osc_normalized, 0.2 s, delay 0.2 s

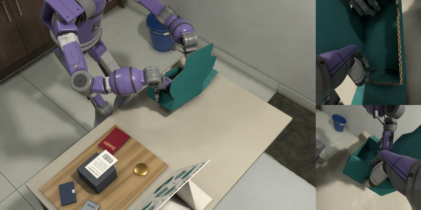R 524 -101 894, -1 -13 -99, 5 99 -13, 23, tips 15 15 126, 24 52 126, 6 53 125, -11 45 67. L 567 94 831, 12 14 -98, -58 81 4, 0, tips 12 -33 109, 20 -48 106, 6 -45 63, -10 -44 56. Base. Camera 1220 -1008 2246, -39 49 -78, 80 60 -3

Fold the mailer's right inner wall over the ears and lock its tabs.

[0.002, 0.002, -0.074, 0.000, 0.000, 0.000, 1.00, 0.008, 0.078, -0.046, -0.012, -0.036, -0.019, 0.000, -0.032, -0.024, -0.005, 0.016, -0.013, 0.000, 0.000, 0.000, 0.000, 0.000, 0.000, 1.00, 0.007, 0.000, -0.006, 0.000, 0.000, 0.000, 0.000, 0.000, 0.000, 0.000, 0.000, 0.000, 0.000, 0.000, 0.000]
